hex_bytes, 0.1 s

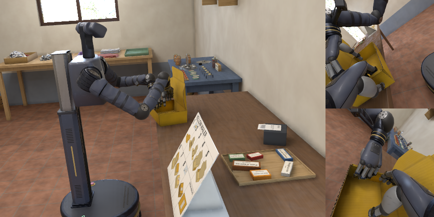R -21 639 2121, 1 100 4, 13 -4 99, 84, tips 14 -3 124, 21 96 125, 4 97 125, -13 97 121, -28 97 106. L -103 696 2187, 3 99 -15, -25 16 95, 6, tips 17 -42 123, 21 -62 125, 4 -63 125, -12 -63 121, -27 -65 109. Base. Camera 1517, -2 31 95, 100 6 0

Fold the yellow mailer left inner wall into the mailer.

7E775681A8057F47E821A800800800800800800800800800800800800800800800800800800800800800FEE800800800800800800800800800800800800800800800800800800
